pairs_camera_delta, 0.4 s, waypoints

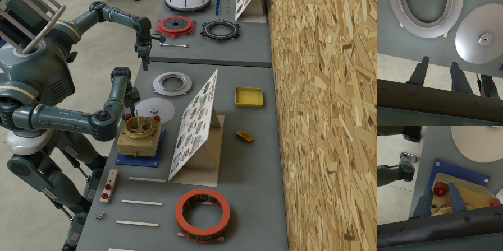R -258 -45 1636, 1 73 68, 90 -30 31, 32. L -199 -287 1824, 1 73 69, -11 68 -72, 43. Base. Camera 2019, -1 -73 -68

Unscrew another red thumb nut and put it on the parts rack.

R: position x=+0 y=+1 z=+1 rotation rx=+0.0 ry=-0.1 rz=+0.0 grip=-32 | base forward=+0 left=+0 turn_left=+0.0
